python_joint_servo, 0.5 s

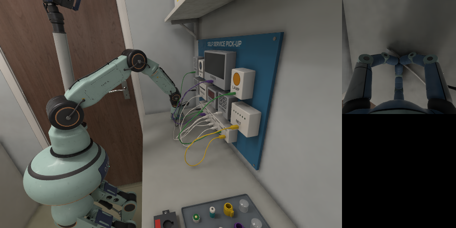R joints -30 52 81 30 25 110, 510 395 3, 12 39 -91, -27 -87 -41, 5, tips 0 -11 130, 9 5 132, -9 5 132. Torso joints 255. Base. Camera 319 -661 539, 12 90 -42, 98 -17 -9
arm.servo_j([-0.521, 0.904, 1.416, 0.524, 0.431, 1.925])
arm.gripper.move(0.005)
arm.move_thumb(0.000, -0.011, 0.130)
arm.move_index(0.009, 0.005, 0.132)
arm.move_middle(-0.009, 0.005, 0.132)
torso.move(0.255)
base.move(0.000, 0.000, 0.000)

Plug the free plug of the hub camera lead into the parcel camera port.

arm.servo_j([-0.546, 0.859, 1.533, 0.957, 0.344, 1.528])
arm.gripper.move(0.000)
arm.move_thumb(0.000, -0.010, 0.131)
arm.move_index(0.007, 0.004, 0.130)
arm.move_middle(-0.006, 0.004, 0.130)
